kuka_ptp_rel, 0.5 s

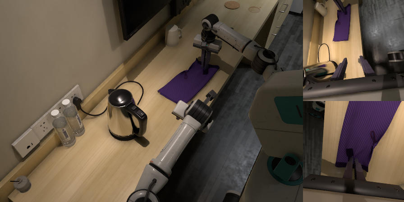R joints 98 49 -88 36 -93 98 -106, 550 -553 767, 1 0 -100, 100 4 1, 8. L joints 104 13 -75 104 -94 81 5, 426 -105 890, 34 -41 -85, -94 -8 -34, 51. Torso joints 127. Camera 151 481 1739, 39 -53 -75, -84 -54 -5

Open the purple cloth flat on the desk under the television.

R: PTP_REL {A1 -0.29, A2 0.60, A3 0.07, A4 0.90, A5 0.07, A6 -0.21, A7 0.82}
R: GRIP(16.7)
